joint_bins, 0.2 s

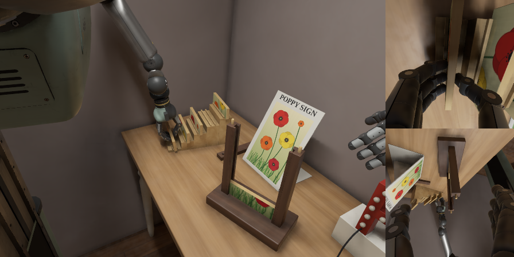R joints 104 13 -142 53 -34 76 -63, 626 -112 1130, -38 48 -79, -78 -62 0, 126, tips 0 -75 145, 23 74 147, 0 74 147, -23 74 147. L joints 63 77 -123 101 -21 -18 -77, 337 473 817, 17 0 -98, 98 -3 17, 8, tips 0 14 145, 23 -12 147, 0 -11 147, -23 -11 147. Torso joints 907. Base. Camera 173 -411 1399, 24 82 -53, 96 -28 0

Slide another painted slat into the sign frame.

128 128 128 128 128 128 128 255 128 128 128 128 128 128 128 128 128 128 128 128 128 128 128 128 128 128 128 0 128 127 127 128 129 128 128 129 127 128 129 127 128 128 128 128
